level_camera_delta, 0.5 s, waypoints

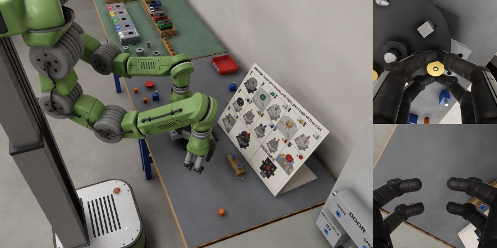R 40 889 718, 0 100 0, 48 0 88, 29, tips 18 -23 130, 18 23 131, -18 23 131, -18 -23 130. L -24 914 961, 0 100 0, -74 0 -68, 0, tips 19 6 145, 18 -1 144, -18 -4 146, -18 7 146. Base. Camera 1012, 0 70 72, 100 1 0

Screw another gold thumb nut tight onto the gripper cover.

R500500501500500500499t500500500i500500500m500500499r500500500 L500500501500386500521t500512502i500483503m500488500r500510501 B500500500
